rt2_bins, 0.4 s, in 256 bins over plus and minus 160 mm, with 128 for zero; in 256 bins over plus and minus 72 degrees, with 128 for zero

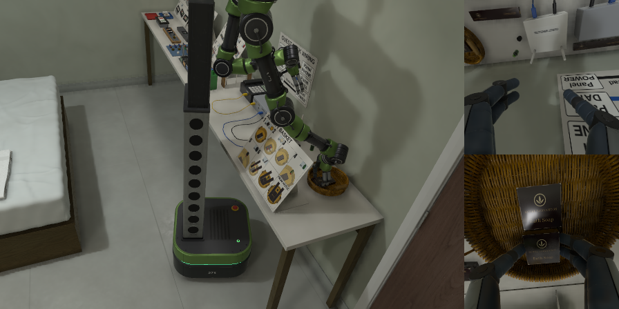R 498 -204 28, 0 0 -100, 30 -96 0, 48, tips 0 -32 145, 12 33 147, -12 33 147. L 420 219 321, 42 0 -91, -8 100 -3, 69, tips 0 44 145, 12 -43 147, -12 -43 147. Base. Camera -122 -1501 1208, 10 78 -62, 99 -7 8

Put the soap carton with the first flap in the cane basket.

0 128 128 128 128 128 128 137 128 118 129 128 137 129 128 137 129 128 128 128 128 128 128 114 128 128 128 128 128 128 128 128 128 128 128 128
